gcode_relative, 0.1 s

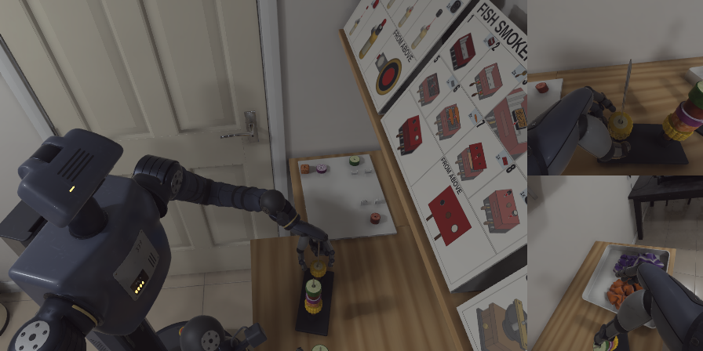R 540 -148 1177, 57 51 -64, 44 -85 -28, 96, tips 15 -12 123, 21 106 124, 4 106 125, -13 107 122, -28 104 102. L 486 244 949, 24 -57 -78, -93 -38 -1, 39, tips 15 -10 124, 15 -83 125, 7 -43 73, -10 -40 62, -22 -40 56. Base. Camera 594 -372 1967, -25 65 -72, 96 28 -8

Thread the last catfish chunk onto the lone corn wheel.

T2 G91 G1 X-6.2 Y15.7 Z-1.0 A0.0 B0.0 C2.1 S38.8
T2 M100 (middle) 0.0 0.6 1.0
